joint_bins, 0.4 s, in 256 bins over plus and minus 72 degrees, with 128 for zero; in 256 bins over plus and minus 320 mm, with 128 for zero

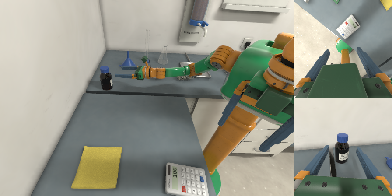R joints -37 33 46 105 -21 -35 -109, 267 -614 993, 51 -85 -16, -86 -51 -3, 80. L joints 126 -10 -97 34 -58 112 -132, 380 -2 1159, 0 0 -100, 0 -100 0, 80. Torso joints 822. Camera 676 -35 1416, -56 -50 -66, -70 71 6

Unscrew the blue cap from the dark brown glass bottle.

131 130 125 122 128 129 129 255 128 128 128 128 128 128 128 255 128
